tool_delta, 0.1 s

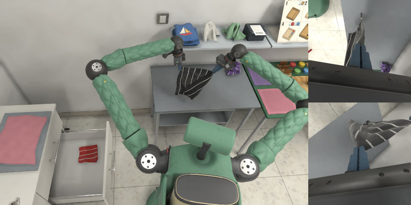R 430 1041 1072, -46 88 11, -86 -47 20, 2. L 206 1061 1110, 23 97 -2, 14 -1 99, 2. Base. Camera 2120, 2 79 61, 100 -3 0

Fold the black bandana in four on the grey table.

R502494515494500500499 L494498485500511512498 B500500500
